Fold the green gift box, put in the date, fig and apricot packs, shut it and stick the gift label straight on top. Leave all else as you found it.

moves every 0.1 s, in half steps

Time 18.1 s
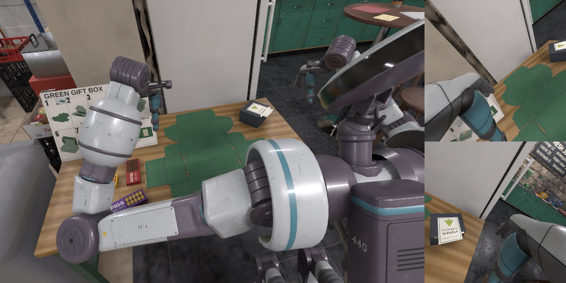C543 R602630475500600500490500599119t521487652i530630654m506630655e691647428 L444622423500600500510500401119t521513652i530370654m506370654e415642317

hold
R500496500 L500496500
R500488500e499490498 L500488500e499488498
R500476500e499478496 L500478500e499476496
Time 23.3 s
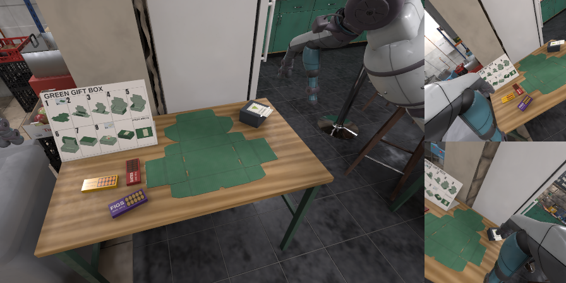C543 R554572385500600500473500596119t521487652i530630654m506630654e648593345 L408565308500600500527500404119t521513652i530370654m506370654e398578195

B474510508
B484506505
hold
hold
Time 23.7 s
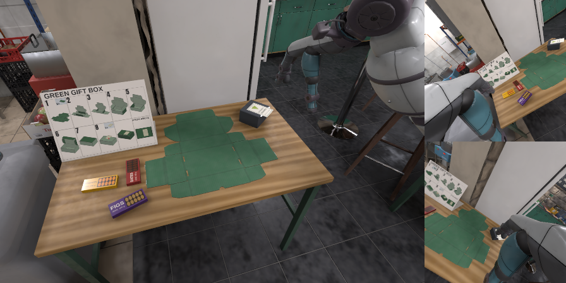C543 R552572379500600500472500596119t521487652i530630654m506630655e645593339 L407565299500600500528500404119t521514652i530370654m506370654e397578184

hold
hold
hold
hold
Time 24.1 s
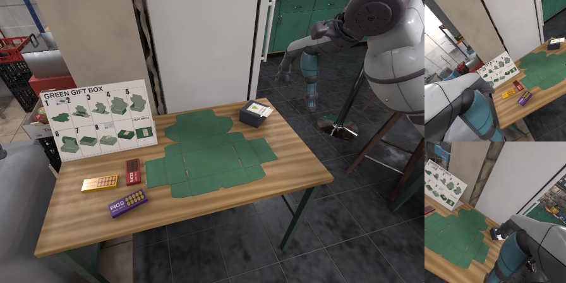C543 R552573380500600500472500596119t521487652i530630654m506630654e645593339 L407565301500600500528500404119t521513652i530370654m506370654e397577185

hold
hold
hold
hold
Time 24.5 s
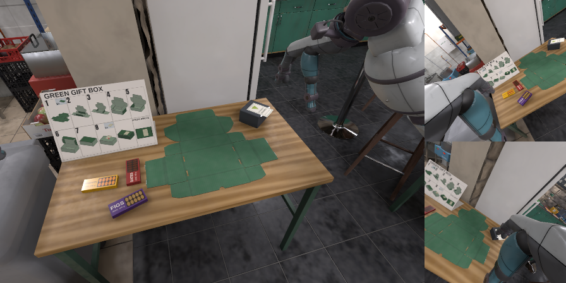C543 R552573380500600500472500596119t521487652i530630654m506630654e645593339 L407565301500600500528500404119t521513652i530370654m506370654e397578185

R500502500 L502502503
R498512511503498501500t500503501i500497501m500496500e519496497 L506518523503504501500t500497501i500503501m500504500
R495528525505496504500t500507501i500493501m500493500e528502491 L512536550507508500500t500493501i500507501m500507500
R495546539508494504500t500510501i500490501m500490500e529516483 L519552574509510499500t500490501i500510501m500510500
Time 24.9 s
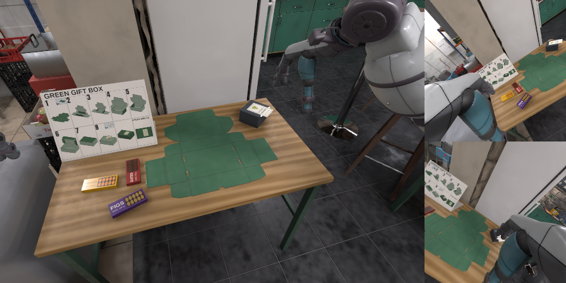C543 R551576383499600502470498595112t521492653i530623655m506625654e648592338 L408570307500600502525502403112t522508653i530377655m506375654e397577186

R495558549509492506500t500510500i500490500m500490500 L522558589512512499500t500490500i500510500m500510500
R494560555509492506500t500510500i500491500m500489500 L524562592513514498500t500490500i500509500m500511500e504528541
R492562556509492506500t500510500i500490500m500489500 L524564590513514498500t500490500i500510500m500511500e510552551
R491558554512492507500t500511500i500490500m500489500 L523564588513514498500t500489500i500510500m500511500e516564556
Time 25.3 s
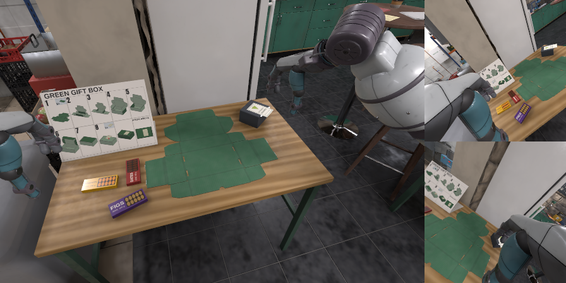C543 R550589395496600507465492593085t522505653i530610655m506611654e652598334 L413582326502600509515509402085t522495653i530390655m506390654e397581193

R490554553512492507500t500510500i500490500m500495500 L523562588514512500500t500495500i500510500m500505500
R490556553512492507500t500510500i500496500m500497500 L525562587514512500500t500490500i500504500m500503500
R486556555512492507500t500499500i500501500 L525560587514514500500t499500500i500499500
R486558555512492507500t500499500i500499500m500496500 L526562589513514498500t500498500i500501500m500504500
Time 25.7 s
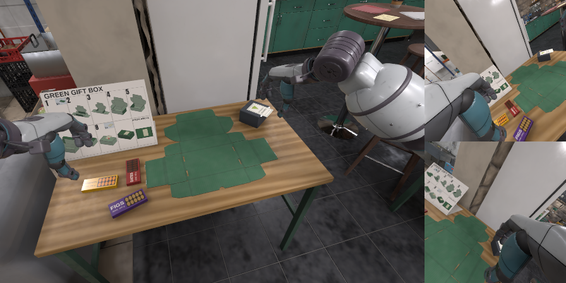C543 R547600406491599514460484590073t521512653i530605655m506606654e654604330 L418595344503598517506517402073t521488653i530395655m506394654e401594206

R486556555513492508500t500507500i500495500m500497500 L524562590513514498500t500493500i500506500m500503500
R490560553512492507500t501524498i500485499m500493499 L523564591513512501500t501476498i500516499m500507499
R491558552512492507500t499500500i500500499m500499500 L524566590513512501500t500499500i500500499m500501500
R490560553512492507500t500492500i500504500m500500501 L524566590514514500500t500507500i500495500
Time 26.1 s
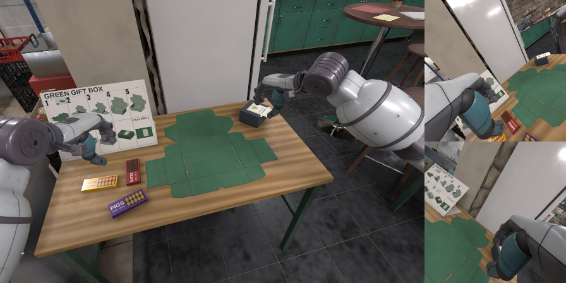C543 R544611417487597521455476586057t521522653i530598654m506601654e653609327 L423608362506597524497525403057t522478653i530402654m506399654e408605219

R488560554512492507500m500502500 L523566588513514498500
R490562553510492508500t500495500 L522564586513512498500t500505500
R490560553510492508500 L524564585512512499500
R491558554512492507500e493514493 L525564587513512501500
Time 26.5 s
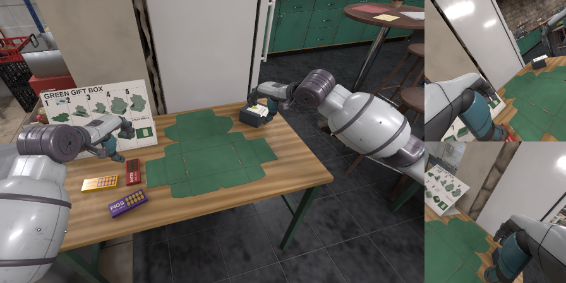C543 R542623428481595526452468582068t521514653i530602655m506603654e651613324 L428621380510595531488532406068t521486653i530398655m506397654e416614231

R490558553512492507500 L524562590514512500500
R491560554512492507500 L523566588514514500500
R491562554512492507500 L521564588514514500500
R493562553512492507500 L521564588512512499500
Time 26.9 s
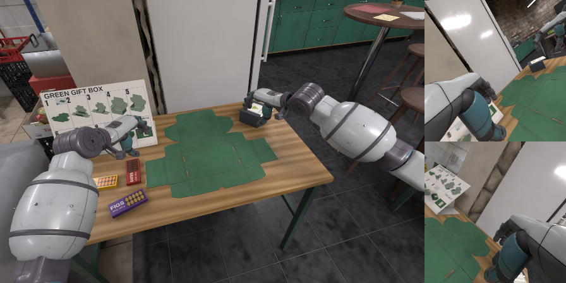C543 R540635440476592532448460576068t521513653i530602655m506603654e648615324 L432633399513591538479540411068t521486653i530398655m506397654e425619244

R493562551512492507500 L521562588512512499500
R491562552512492507500 L524562585512512499500
R491560552512492507500 L525562584513512501500
R489560551510492508500 L527560586513512501500
